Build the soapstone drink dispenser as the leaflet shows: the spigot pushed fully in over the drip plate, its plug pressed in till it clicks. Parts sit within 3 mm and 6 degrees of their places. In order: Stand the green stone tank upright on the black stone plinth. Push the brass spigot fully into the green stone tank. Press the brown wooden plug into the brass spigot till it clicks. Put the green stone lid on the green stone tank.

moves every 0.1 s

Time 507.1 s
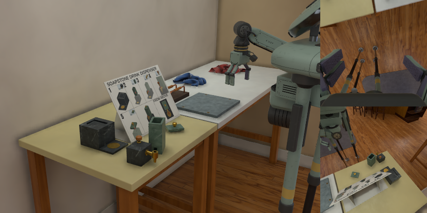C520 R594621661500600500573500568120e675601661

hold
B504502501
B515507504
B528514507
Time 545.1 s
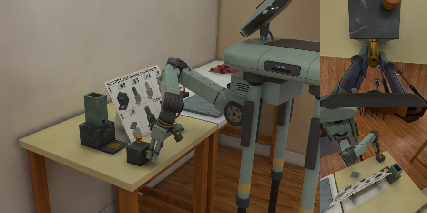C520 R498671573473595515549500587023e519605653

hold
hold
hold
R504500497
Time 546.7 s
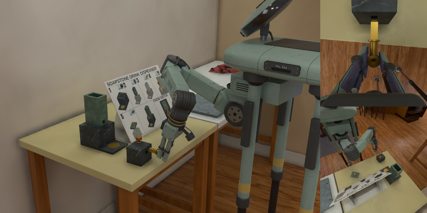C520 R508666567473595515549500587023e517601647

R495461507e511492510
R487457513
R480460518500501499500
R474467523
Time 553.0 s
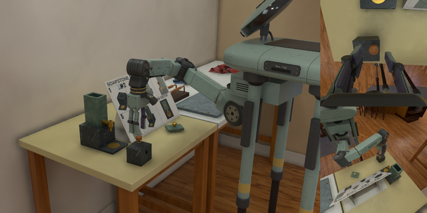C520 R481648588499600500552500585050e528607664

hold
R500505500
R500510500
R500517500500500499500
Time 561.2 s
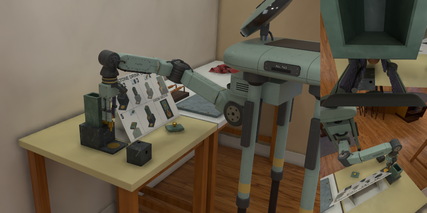C520 R450644611497600501552500585035e523608660

hold
hold
hold
hold
R502492500500504500500
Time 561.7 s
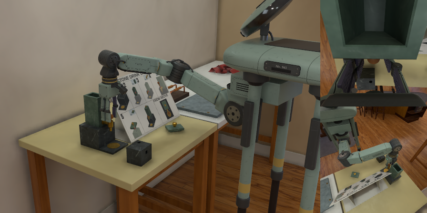C520 R450644611497600501552500585045e523608660

R506483501500509500503
R518477504501515501500
R531476507501520502500
R542484512501523501500
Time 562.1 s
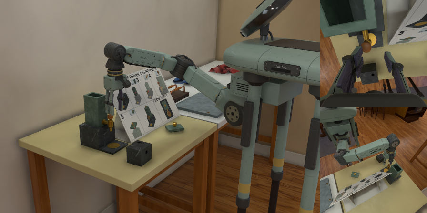C520 R457635613496600503569501572048e529602663

R548494516501524501500
R549502519502524500500
R547506521502524500500
R545510523502524500500
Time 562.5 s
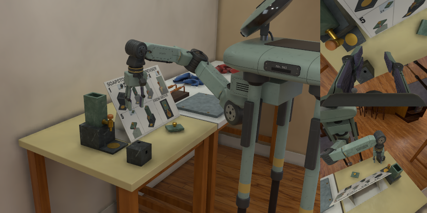C520 R478635621495600508591501542048e547599674

R542513524501523499500
R542515526501524499500
R541516528502524499500
R539517530502524499500
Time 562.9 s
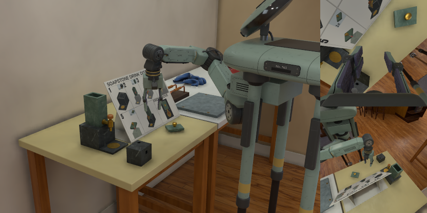C520 R496641633498599512600501507048e566599682

R536518531502523499500
R534520532502523498500
R532523533502524498500
R527525533502523499500
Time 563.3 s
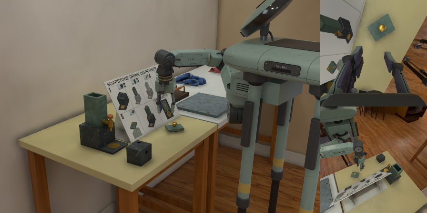C520 R510649646503599514597500476048e585602685

R523526531502521499500
R516523522501517499500
R509518512501511499500
R504511505501506499500
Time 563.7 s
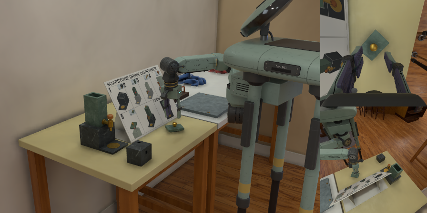C520 R518659657509599514586500449048e595605686

hold
hold
hold
R500505501
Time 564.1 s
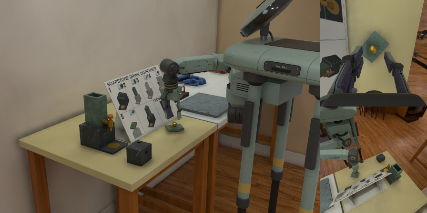C520 R519661658510599514584500446048e595605686

R501510502
R502517503
R502521504
R501519503
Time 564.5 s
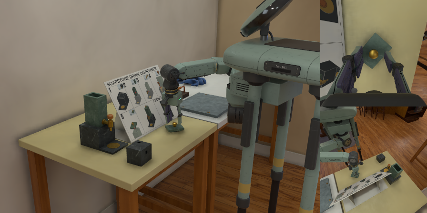C520 R519669659510599514585499447048e596608687

R501513501
R501506500
R500502501
hold
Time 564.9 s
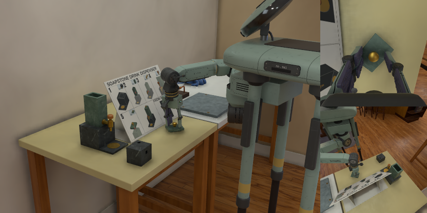C520 R520672660510599514585499447048e596610688

R500500500501500500463
hold
hold
hold
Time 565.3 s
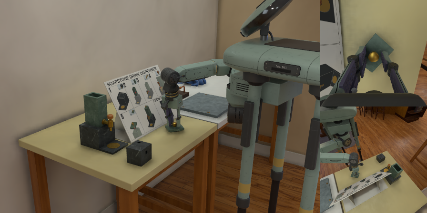C520 R520672660510598515585500447033e596610688

hold
hold
hold
hold
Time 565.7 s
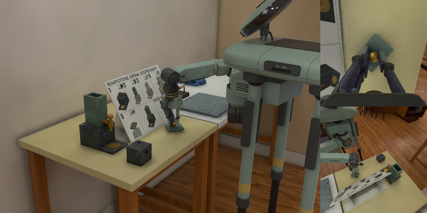C520 R520672660510598515585500447020e596610688

hold
hold
hold
hold
R500494499
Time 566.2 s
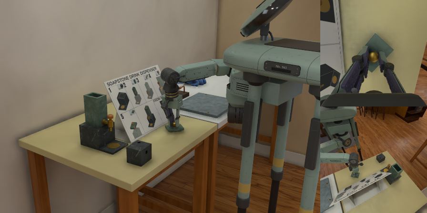C520 R520672659510598515585500447020e596610688

R501487499
R501484500
R500484500
R500490500
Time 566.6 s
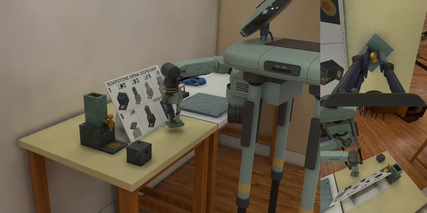C520 R520665659509598515585500447020e597607687

hold
R500499500
hold
R499498499500499500500
R493493497500495501500
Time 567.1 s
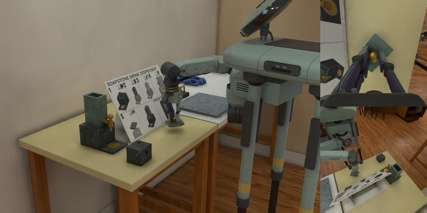C520 R519665659509598515585500448020e597607687

R486487493500489500500
R477479486500482500500
R471472481500477500500
R468467479500474500500
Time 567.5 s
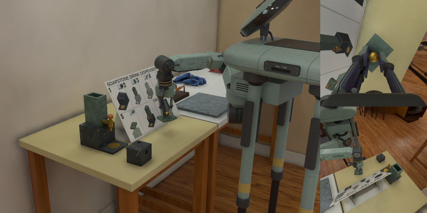C520 R509654652505598517597500475020e586604686

R469467479500473500500
R467466479500472501500
R466467480500473501500
R466468479500473500500
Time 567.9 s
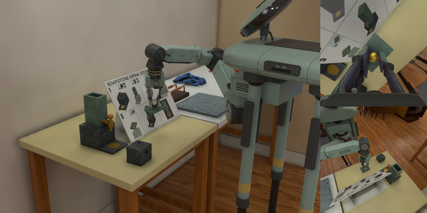C520 R494640643497599517599500517020e571600683

R466468478501472500500
R465467479501472501500
R465467482500473501500
R465467483500473501500
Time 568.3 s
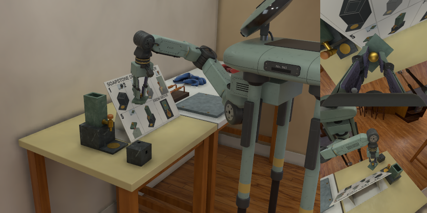C520 R481627635491598515585500552020e555596676

R465468483500473501500
R463469485500473501500
R460470487501472501500
R460473488501472501500
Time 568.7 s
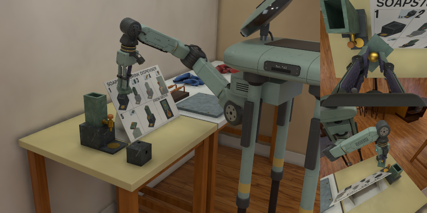C520 R464613628486598510557500582020e541593667

R459474488500472502500
R457477491500472502500
R455481495501472501500
R456494497501473501500
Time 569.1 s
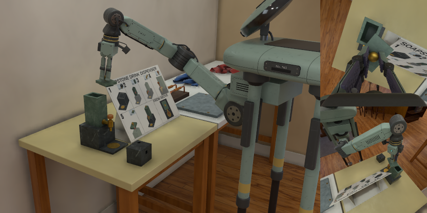C520 R443603623483598501511501599020e527591652

R459508497501475502500
R474517499501481502500
R489519500500487501500
R498511501500493501500
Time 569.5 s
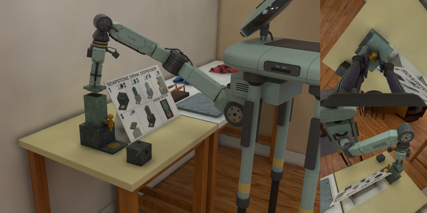C520 R434610623482598497485501599020e520595646

hold
hold
hold
R499503500
R499506500
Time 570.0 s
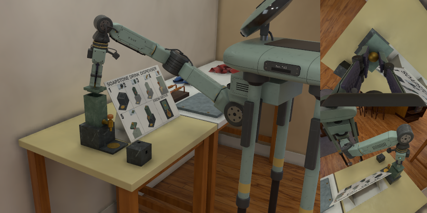C520 R433610623481598497485500599020e520595647

R499508499
R499507499500501499500
R499506500
R500506500
